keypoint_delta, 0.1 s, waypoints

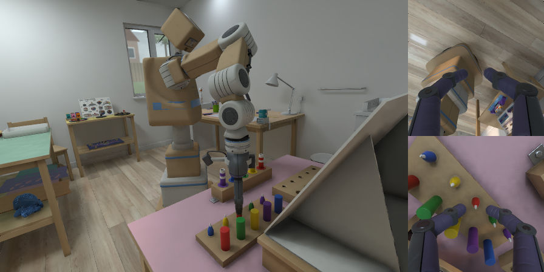R 71 307 463, 0 100 1, 15 0 99, 28, tips 0 -22 146, 0 22 146. L 250 167 1377, 0 100 0, 91 0 -41, 23, tips 0 20 146, 0 -20 147. Base. Camera 364, -2 25 97, 100 6 0

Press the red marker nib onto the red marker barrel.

R501512501499500496501500505t500500500i500500500 L499500500506499499498499503t500501500i500499500 B500500501
